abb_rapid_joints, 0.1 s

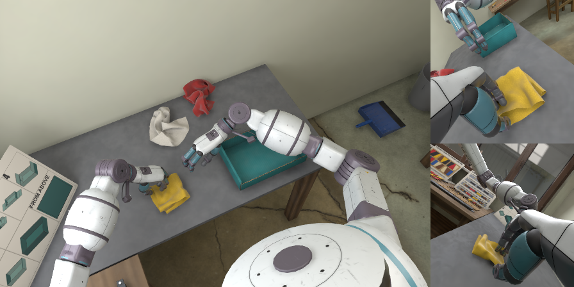R joints 71 41 -44 93 112 -66 -66, 696 -79 843, -2 47 -88, -3 88 47, 42, tips 21 27 153, 30 89 155, 6 89 154. L joints 85 39 -64 90 88 -69 -49, 729 98 763, 0 6 -100, -1 100 6, 24, tips 22 -35 153, 30 -80 154, 6 -79 154. Torso joints 401. Base. Camera 112 144 2007, 46 -24 -85, -51 -86 -4
T_ROB_R: MoveAbsJ [70.9,41.0,-43.6,93.2,112.2,-66.1,-66.0], vmax, fine, tool0;
T_ROB_R: g_MoveTo 42.2;
T_ROB_R: Set_thumb [20.9,26.5,153.1];
T_ROB_R: Set_index [29.7,89.0,154.5];
T_ROB_R: Set_middle [6.0,89.2,154.3];
T_ROB_L: MoveAbsJ [85.1,38.7,-63.8,90.0,88.0,-69.2,-49.2], vmax, fine, tool0;
T_ROB_L: g_MoveTo 24.1;
T_ROB_L: Set_thumb [21.7,-35.1,152.9];
T_ROB_L: Set_index [29.6,-79.7,154.1];
T_ROB_L: Set_middle [5.8,-79.4,153.9];
Set_torso [400.7];
Set_base [0.0,0.0,0.0];

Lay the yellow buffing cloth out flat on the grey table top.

T_ROB_R: MoveAbsJ [71.0,41.0,-43.6,93.3,112.2,-66.1,-66.0], vmax, fine, tool0;
T_ROB_R: g_MoveTo 42.3;
T_ROB_R: Set_thumb [21.0,26.2,153.2];
T_ROB_R: Set_index [29.7,88.7,154.4];
T_ROB_R: Set_middle [6.0,89.0,154.2];
T_ROB_L: MoveAbsJ [86.2,38.4,-65.0,90.2,87.0,-69.6,-47.7], vmax, fine, tool0;
T_ROB_L: g_MoveTo 17.2;
T_ROB_L: Set_thumb [21.7,-40.1,152.9];
T_ROB_L: Set_index [29.6,-76.7,154.1];
T_ROB_L: Set_middle [5.8,-75.4,153.9];
Set_torso [399.7];
Set_base [0.0,-0.1,0.0];
